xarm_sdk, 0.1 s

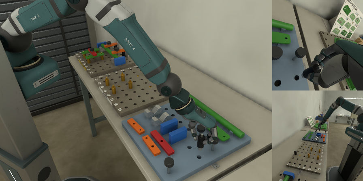R 192 -656 973, 0 0 -100, 18 -98 0, 15, tips 16 32 124, 24 64 125, 6 61 125. Base. Camera -367 -760 1529, 71 45 -54, 50 -86 -6
arm.set_servo_cartesian([192.2, -656.3, 973.0, -179.9, 0.2, 10.3])
arm.set_gripper_position(136)
arm.move_thumb(16.0, 32.1, 123.7)
arm.move_index(23.7, 63.6, 125.0)
arm.move_middle(5.9, 61.3, 125.3)
base.move(0.0, 0.0, 0.0)

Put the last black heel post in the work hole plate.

arm.set_servo_cartesian([178.2, -652.6, 998.4, -179.9, 0.1, 9.0])
arm.set_gripper_position(5)
arm.move_thumb(16.1, 49.6, 117.7)
arm.move_index(22.2, 54.1, 122.0)
arm.move_middle(5.9, 51.8, 121.3)
